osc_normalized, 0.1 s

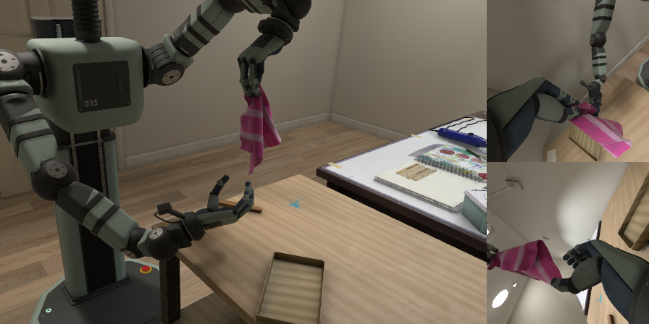R 556 112 163, -29 70 65, 87 47 -12, 39, tips 12 13 104, 18 65 105, 3 65 105, -10 66 102. L 532 159 359, -1 -1 -100, -4 100 -1, 0, tips 13 -29 105, 21 -39 105, 5 -43 106, -11 -38 102. Camera 1144 -387 544, -69 61 -39, 64 76 5

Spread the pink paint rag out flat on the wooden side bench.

[0.005, 0.011, 0.020, -0.003, 0.047, 0.080, 0.02, 0.000, 0.000, 0.000, 0.000, 0.000, 0.000, 0.000, 0.000, 0.000, 0.000, 0.000, 0.000, 0.002, -0.008, 0.039, -0.008, -0.002, -0.087, 1.00, 0.000, 0.000, 0.000, 0.000, 0.000, 0.000, 0.000, 0.000, 0.000, 0.000, 0.000, 0.000]
